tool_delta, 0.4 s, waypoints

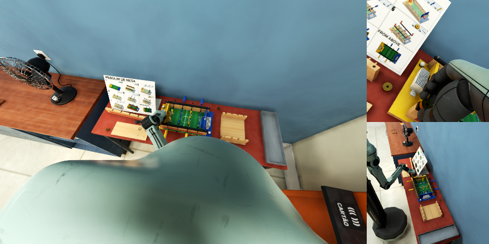R -183 836 443, -1 100 1, 24 -1 97, 19, tips 19 37 149, 31 74 150, 8 76 151, -13 49 79. Base. Head 20 62. Camera 945, 0 88 47, 100 0 0

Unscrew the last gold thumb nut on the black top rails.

R500500500501500452483t501514495i499494498m499493496r500500495 B500500500
